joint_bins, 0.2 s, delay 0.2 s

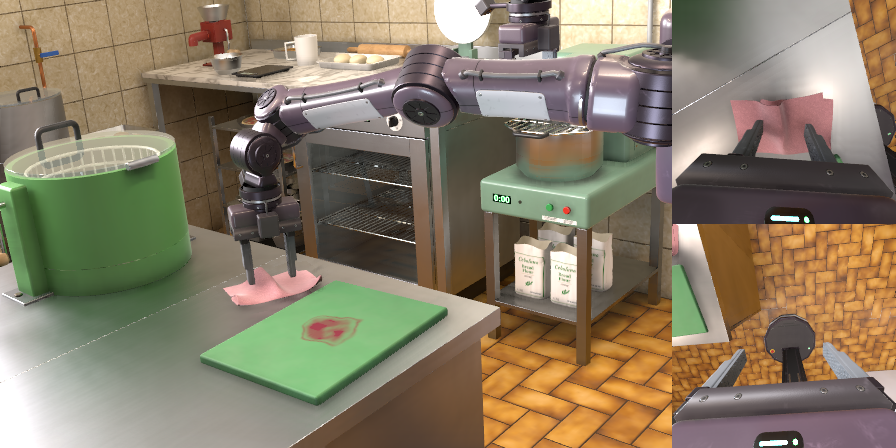R joints 162 4 -124 107 -37 61 -159, 376 29 1152, 0 0 -100, 0 -100 0, 110. L joints 96 18 -144 25 -68 49 73, 659 383 907, 0 0 -100, -53 -85 0, 58. Torso joints 709. Camera -353 1247 1443, 66 -67 -33, -73 -68 -9

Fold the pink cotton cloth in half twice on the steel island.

128 128 128 128 128 128 128 255 123 127 127 125 132 128 130 135 128
